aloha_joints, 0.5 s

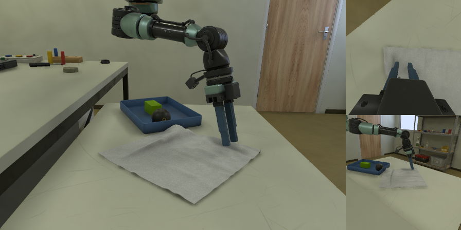R joints 11 90 -97 67 89 -66 12, 601 257 764, 21 21 -95, 72 -70 0, 24. Torso joints 411. Camera 1189 103 1019, -95 2 -32, 1 100 2
[0.186, 1.574, -1.695, 1.175, 1.557, -1.161, 0.202, 0.31, 0.411]

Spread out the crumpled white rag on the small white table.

[0.201, 1.515, -1.713, 1.160, 1.507, -1.104, 0.206, 0.31, 0.411]
